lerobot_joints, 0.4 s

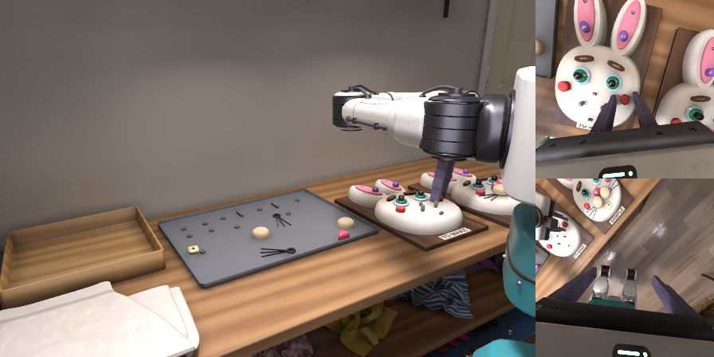R joints 110 14 -67 91 -68 116 -94, 371 -32 1091, 0 0 -100, 0 -100 0, 128. L joints 84 49 -86 99 -100 94 126, 484 271 821, 3 11 -99, 97 -25 0, 38. Torso joints 276. Base. Camera -638 216 1238, 84 43 -33, 45 -89 -3
{"right_j1.pos": 110.3, "right_j2.pos": 13.8, "right_j3.pos": -67.5, "right_j4.pos": 90.7, "right_j5.pos": -67.7, "right_j6.pos": 115.6, "right_j7.pos": -94.0, "right_grip.pos": 100, "left_j1.pos": 84.1, "left_j2.pos": 48.6, "left_j3.pos": -86.1, "left_j4.pos": 99.3, "left_j5.pos": -99.6, "left_j6.pos": 94.0, "left_j7.pos": 125.7, "left_grip.pos": 30, "t1.pos": 275.8, "forward.pos": 0.0, "left.pos": 0.0, "turn_left.pos": 0.0}

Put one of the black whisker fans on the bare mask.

{"right_j1.pos": 110.3, "right_j2.pos": 13.9, "right_j3.pos": -67.4, "right_j4.pos": 90.8, "right_j5.pos": -67.7, "right_j6.pos": 115.6, "right_j7.pos": -94.0, "right_grip.pos": 100, "left_j1.pos": 85.4, "left_j2.pos": 48.6, "left_j3.pos": -85.3, "left_j4.pos": 99.4, "left_j5.pos": -98.4, "left_j6.pos": 95.6, "left_j7.pos": 125.1, "left_grip.pos": 25, "t1.pos": 276.0, "forward.pos": -0.1, "left.pos": 0.0, "turn_left.pos": 0.0}
